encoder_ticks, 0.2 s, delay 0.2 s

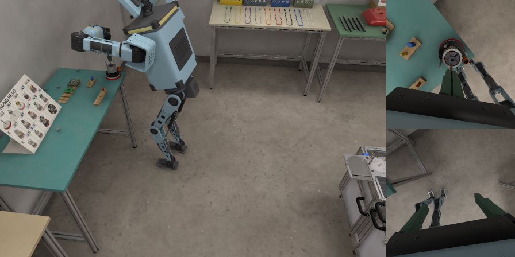R joints -11 117 19 135 98 -64 54, 330 -332 992, -1 1 -100, 0 -100 -1, 110. L joints 122 21 -108 111 -83 74 -137, 401 51 977, 0 0 -100, -69 -72 0, 2. Torso joints 466. Base. Camera -827 1626 2107, 25 -67 -70, -94 -34 -2
1923,3379,2263,3586,3168,1320,2667,110,3436,2284,818,3311,1105,2885,494,2,466,0,0,2048

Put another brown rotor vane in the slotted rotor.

1923,3378,2262,3586,3168,1320,2667,110,3425,2280,811,3305,1093,2878,495,0,466,0,0,2048
